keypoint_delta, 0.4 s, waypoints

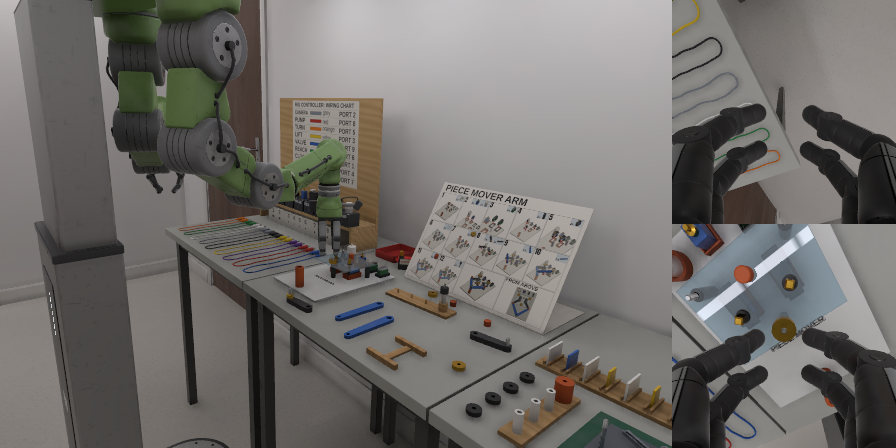R -13 385 1208, 0 100 0, 8 0 -100, 31, tips 18 -23 147, 18 23 147, -18 23 147, -18 -23 146. L -562 285 1521, 0 100 0, -98 0 -21, 30, tips 18 23 147, 18 -23 147, -18 -23 146, -18 23 147. Base. Camera 480, 0 25 97, 100 -2 0

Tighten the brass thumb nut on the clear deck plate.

R503511489465499489533499510t500500500i500500500m500500500r500500500 L500500500505500501496500499t500500500i500500500m500500500r500500500 B500500500
